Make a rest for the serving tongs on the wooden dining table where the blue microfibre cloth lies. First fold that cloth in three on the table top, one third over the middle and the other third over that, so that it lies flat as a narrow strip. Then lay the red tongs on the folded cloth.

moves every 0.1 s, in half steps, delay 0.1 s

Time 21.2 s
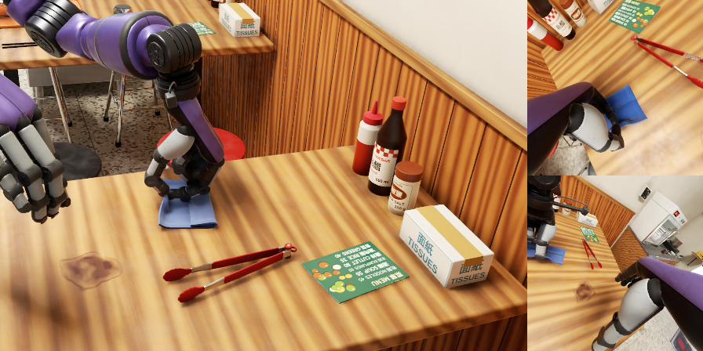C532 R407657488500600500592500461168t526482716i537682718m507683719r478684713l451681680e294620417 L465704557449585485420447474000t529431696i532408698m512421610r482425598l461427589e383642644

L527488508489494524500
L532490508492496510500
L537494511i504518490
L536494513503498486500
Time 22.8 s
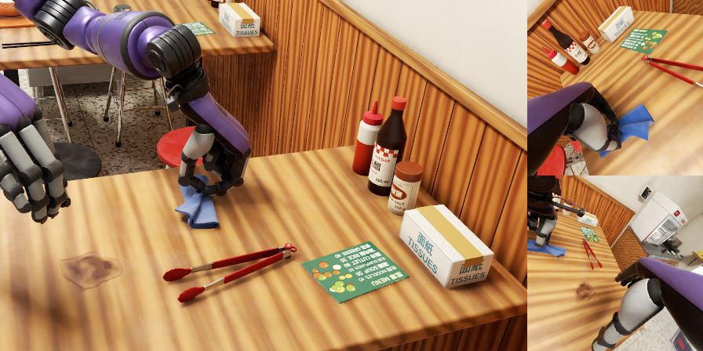C532 R407657488500600500592500461168t526482716i537682718m507683719r478684713l451681680e294620417 L484705563474596494406474478000t522428695i532410698m512421610r482425598l461427589e386640651

hold
hold
hold
L481492497501500494500
L467488493502500488500
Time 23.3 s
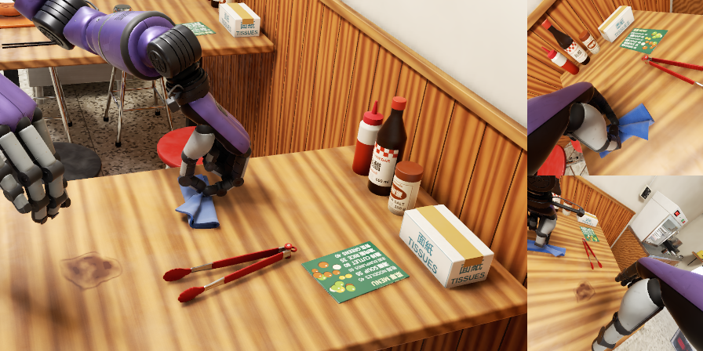C532 R407657488500600500592500461168t526482716i537682718m507683719r478684713l451681680e294620417 L485705563474596494406473478000t522428695i532410698m512421610r482425598l461427589e386640651

L449486488504500480500e484524512
L441486486506502476500
L438490484508502477500
L441494488509502480500
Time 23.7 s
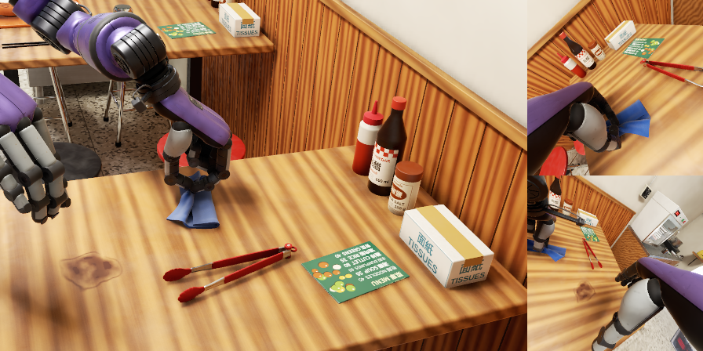C532 R407657488500600500592500461168t526482716i537682718m507683719r478684713l451681680e294620417 L476702561490599496403489477000t522428695i532410698m512421610r482425598l461427589e381647658

L443508487506502489500
L448524487503502499500
L459530491
L467530493
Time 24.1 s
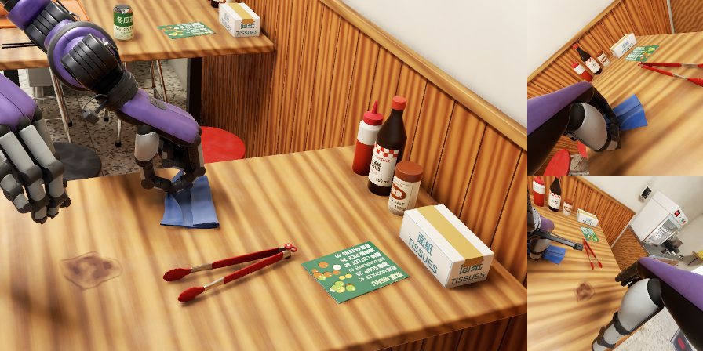C532 R407657488500600500592500461168t526482716i537682718m507683719r478684713l451681680e294620417 L466703559503600499403503478000t523428695i532410698m512421610r482425598l461427589e376653661

L476520494
L481514497
L489506499
hold
